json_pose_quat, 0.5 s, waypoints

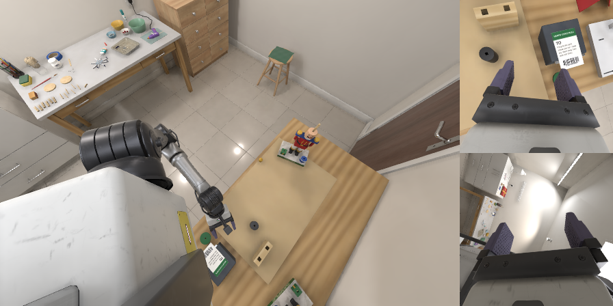R -157 -241 1080, -85 49 -20, -41 -36 84, 94. L 142 24 169, 3 -71 -71, -100 -4 0, 74. Base. Head 69 67. Camera 181 54 905, 14 36 -92, 93 -36 0
{"right": {"position": [-0.157, -0.241, 1.080], "rotation": [0.159, 0.551, -0.545, -0.612], "gripper": 0.094}, "left": {"position": [0.142, 0.024, 0.169], "rotation": [0.266, 0.665, -0.641, 0.275], "gripper": 0.074}, "base": [0.000, 0.000, 0.000], "head": [1.198, 1.169]}

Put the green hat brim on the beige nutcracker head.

{"right": {"rotation": [0.159, 0.551, -0.545, -0.611]}, "left": {"position": [0.142, 0.023, 0.169], "rotation": [0.265, 0.665, -0.641, 0.276]}, "base": [-0.097, -0.047, 0.216]}
